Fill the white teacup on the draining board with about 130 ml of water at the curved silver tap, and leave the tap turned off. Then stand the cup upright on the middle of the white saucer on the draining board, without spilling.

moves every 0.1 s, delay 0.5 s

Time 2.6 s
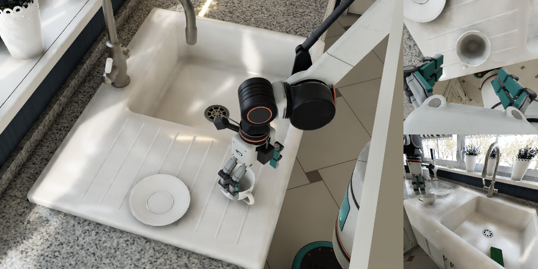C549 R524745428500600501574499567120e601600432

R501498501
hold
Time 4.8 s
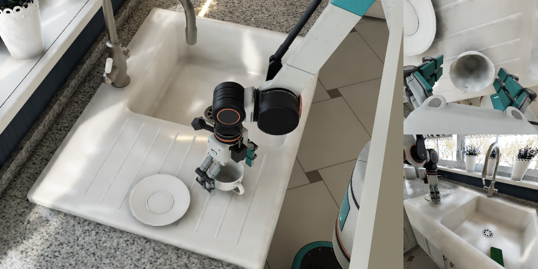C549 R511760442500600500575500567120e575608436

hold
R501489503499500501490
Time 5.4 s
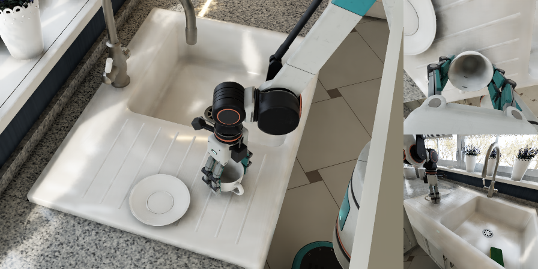C549 R512759442500600501575499567083e575608436

R506494551
R506497555501501500500
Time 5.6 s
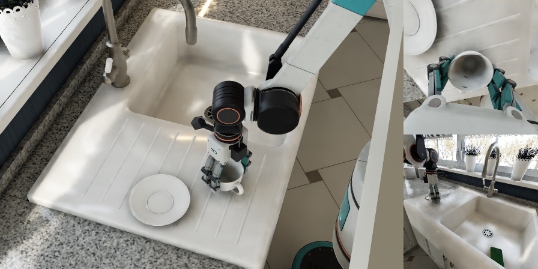C549 R511758442500600500575500567083e577607436

R507497556
R507498556
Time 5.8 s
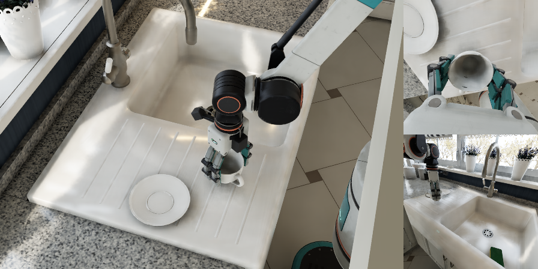C549 R512752445500600500575500567083e584605437

R507499555
R506504555
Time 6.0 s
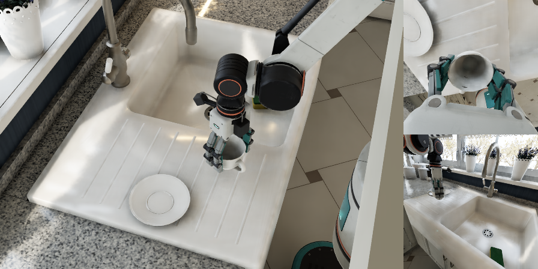C549 R513749453500600499575501567083e588603439

R505511553501501499500
R503525545
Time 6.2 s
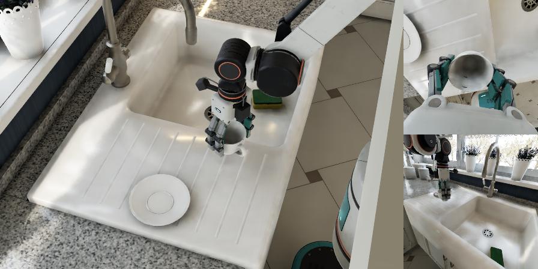C549 R514748465499600499575501566083e588604442

R501537535
R498546523
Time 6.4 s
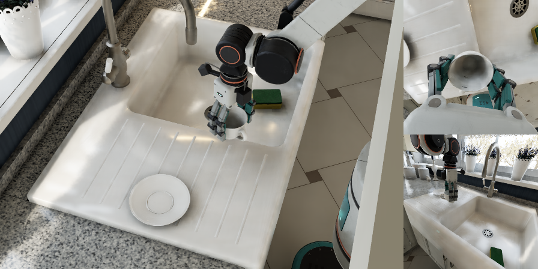C549 R516748478499600499575501566083e588604446

R497551514
R495552510
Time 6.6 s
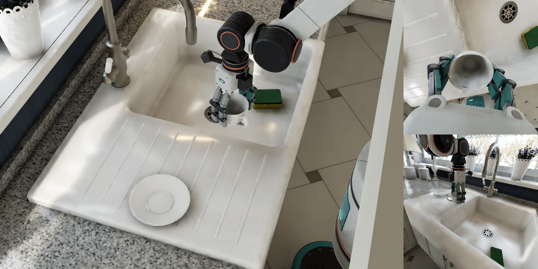C549 R517749490499600499575501566083e586606451

R492550510500501500500
R483546512
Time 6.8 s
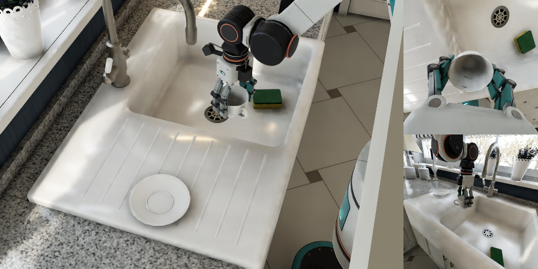C549 R518754500500600499576501565083e581609458

R474540513
R465530513
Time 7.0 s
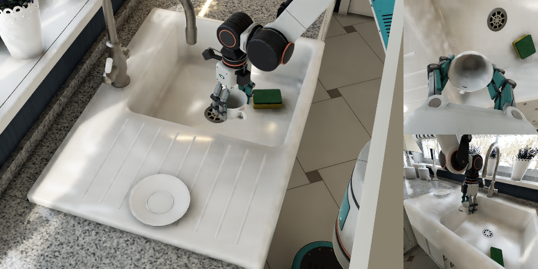C549 R518765506500600499576500565083e573615466

R459520513
R462514511
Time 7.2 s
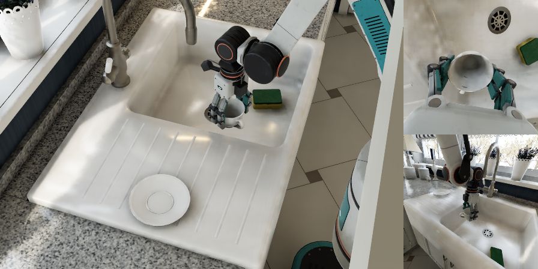C549 R517777508500600500576500565083e564623473

R470513508
R482513505
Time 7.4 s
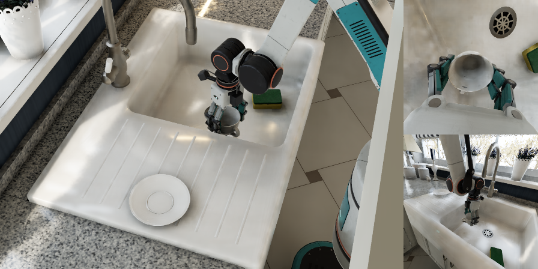C549 R513788511500600500576500565083e557633479

R493512502
R499506500
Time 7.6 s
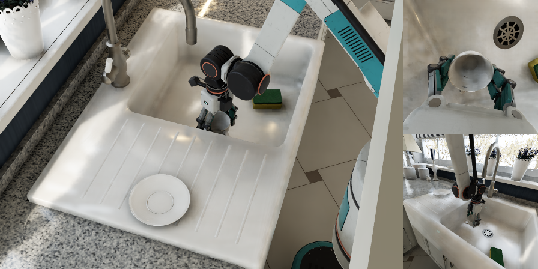C549 R506796514501600499576500565083e550641482

R501501499500500500525
R500501499500500500500
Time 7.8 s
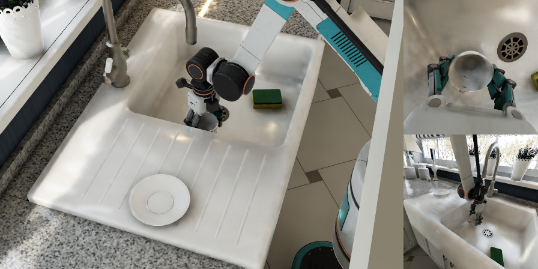C549 R497799517501600499576500565083e546646483

hold
hold
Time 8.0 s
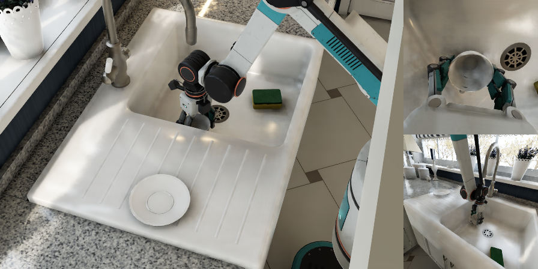C549 R492803519501600500576500565083e544650483

hold
hold
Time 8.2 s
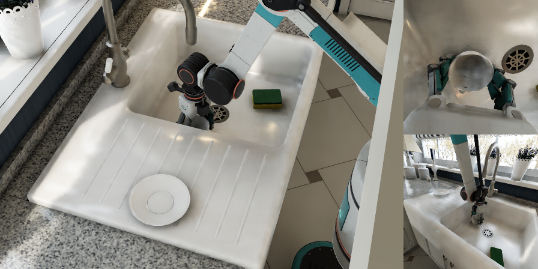C549 R492804519500600500576500565083e543652484

R501498500
hold
